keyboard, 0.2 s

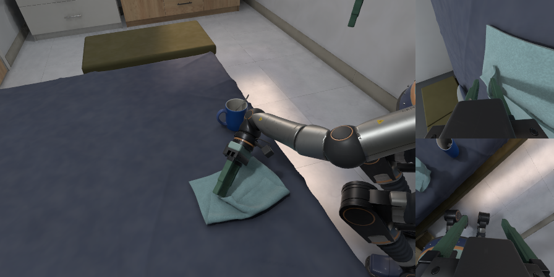R 430 310 854, -1 100 1, 48 0 88, 80. L 8 625 458, -48 54 -69, 44 83 34, 26. Camera 657, -3 68 73, 100 4 0

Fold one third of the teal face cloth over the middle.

L> d1 r1 s3
